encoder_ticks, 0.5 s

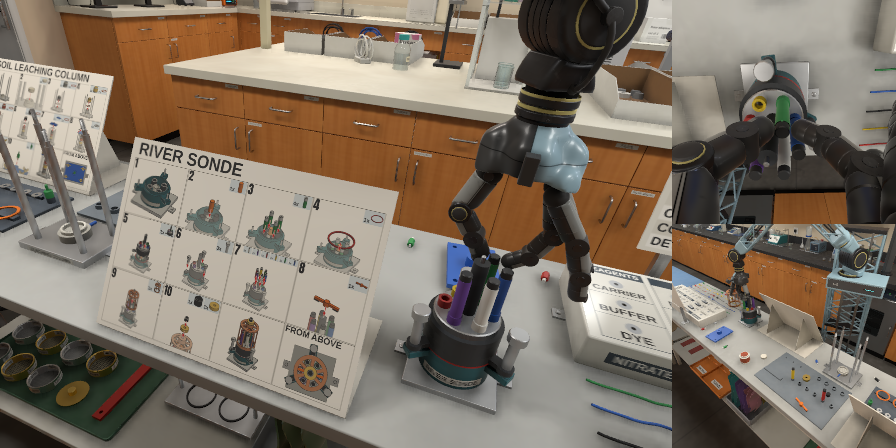R joints 37 46 -29 95 29 47 31, 449 -597 197, -1 1 -100, -33 -95 0, 15, tips 0 -22 174, 30 105 172, 0 17 177, -30 95 176. Torso joints 605. Base. Camera 3 -413 480, 86 6 -51, 11 -99 6
2463,2576,1713,3125,2376,2584,2396,15,0,-22,174,30,105,172,0,17,177,-30,95,176,605,0,0,2048

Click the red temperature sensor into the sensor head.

2456,2558,1705,3124,2368,2597,2404,21,0,-23,175,30,124,158,0,21,178,-30,121,161,605,0,0,2048
